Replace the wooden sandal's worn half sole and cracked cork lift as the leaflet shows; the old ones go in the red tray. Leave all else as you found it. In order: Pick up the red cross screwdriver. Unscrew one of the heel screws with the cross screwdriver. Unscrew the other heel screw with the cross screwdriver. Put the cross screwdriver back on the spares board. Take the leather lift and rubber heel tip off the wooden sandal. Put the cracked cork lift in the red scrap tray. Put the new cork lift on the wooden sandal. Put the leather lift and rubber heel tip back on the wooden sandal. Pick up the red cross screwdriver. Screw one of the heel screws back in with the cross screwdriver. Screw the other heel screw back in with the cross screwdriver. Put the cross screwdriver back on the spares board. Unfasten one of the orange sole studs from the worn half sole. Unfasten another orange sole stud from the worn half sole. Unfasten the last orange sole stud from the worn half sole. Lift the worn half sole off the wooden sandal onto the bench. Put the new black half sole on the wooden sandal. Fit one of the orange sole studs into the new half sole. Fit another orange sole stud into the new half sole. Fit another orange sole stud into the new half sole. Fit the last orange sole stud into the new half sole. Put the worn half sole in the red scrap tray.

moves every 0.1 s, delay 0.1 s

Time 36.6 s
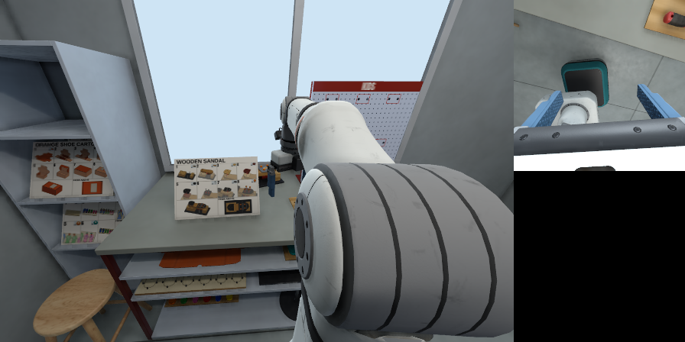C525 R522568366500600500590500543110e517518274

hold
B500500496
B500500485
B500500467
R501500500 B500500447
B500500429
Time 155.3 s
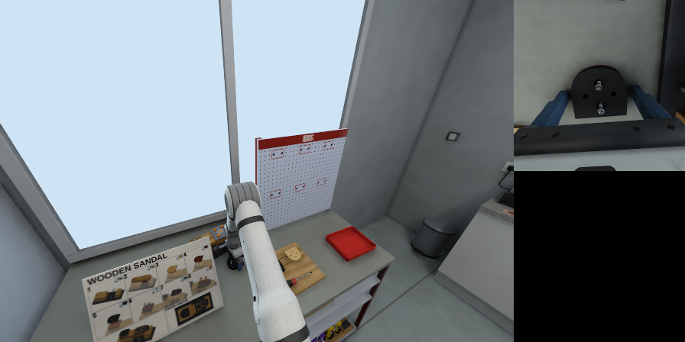C525 R468706406500600500442500581094e486570357

R499467500
R497455502
R490447506
R481446512
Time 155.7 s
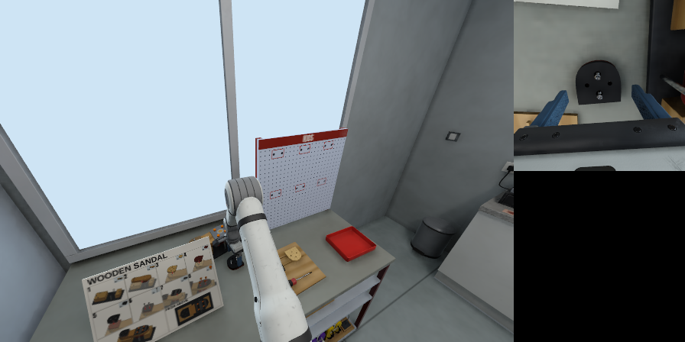C525 R468694406500600500442500581094e488562352

R466458519
R454474525
R446489527
R442495525
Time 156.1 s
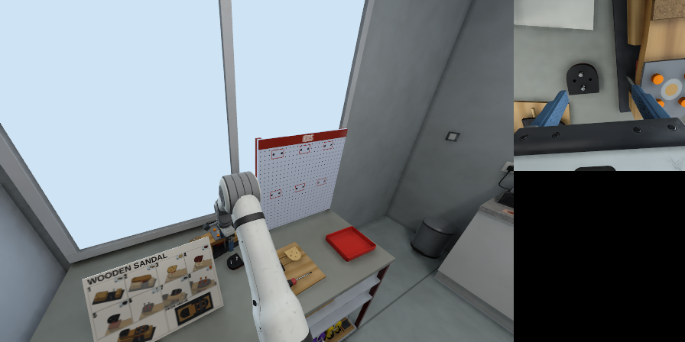C525 R455676413500600500442500581094e484558348

R439496518
R439496511
R446497501
R455497494
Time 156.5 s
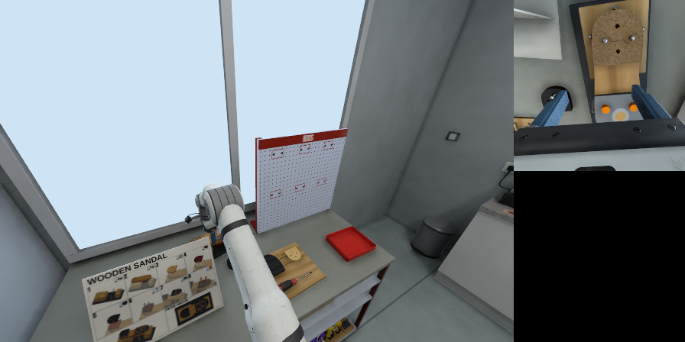C525 R431674421500600500442500581094e472571351

R469497491
R480498492
R491500495
hold
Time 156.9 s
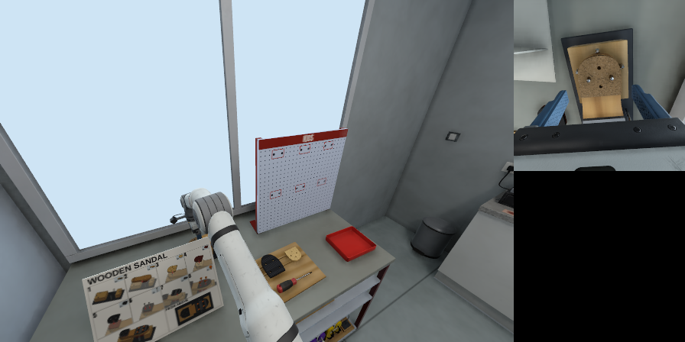C525 R418674418500600500442500581094e465575349

hold
hold
R500506500
R500512500
R500519500
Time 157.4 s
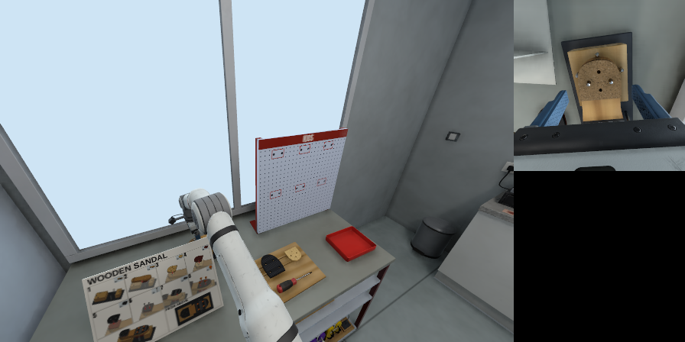C525 R417674418500600500442500581094e465575349

R500520501
R500518500
R500513500
R500507500
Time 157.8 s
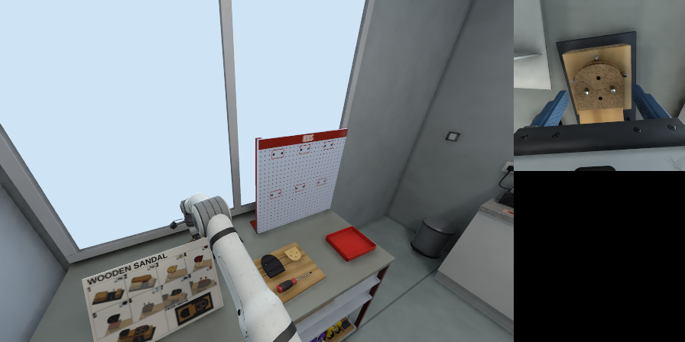C525 R417682418500600500442500581094e464580350

hold
hold
R500499499500500500460
R500499499500500500460
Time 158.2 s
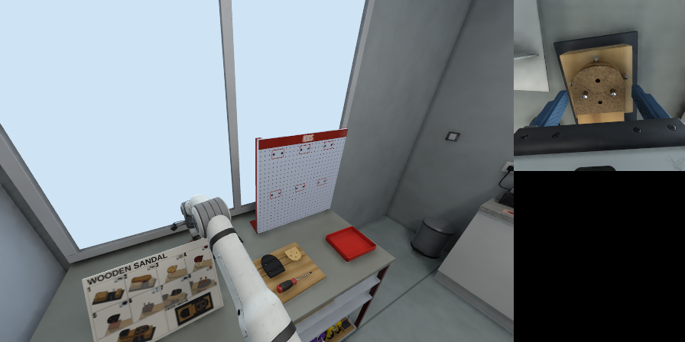C525 R417684418500600500442500581094e463581351

R500499500500500500460
R500500500500500500460
R501500500500500500460
R501500499500500500490
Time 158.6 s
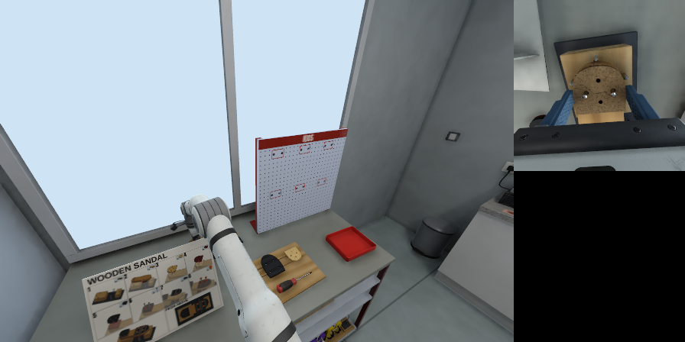C525 R416684418500600500442500581075e463581351

R500500500500500500490
R500500500500500500490
hold
hold
hold
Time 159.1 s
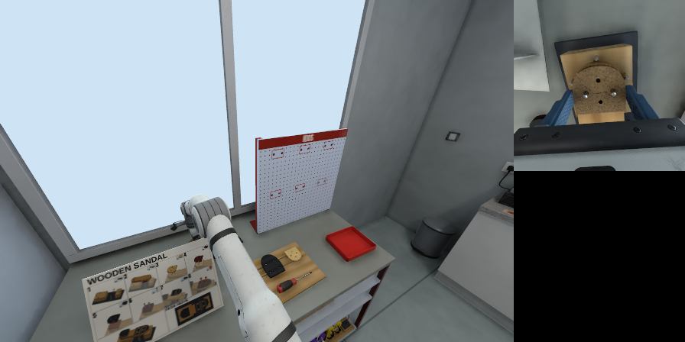C525 R417684418500600500442500581075e463581351

hold
R500495500
R500490500
R500483500
R503480500500501500500
R515477501499506500500
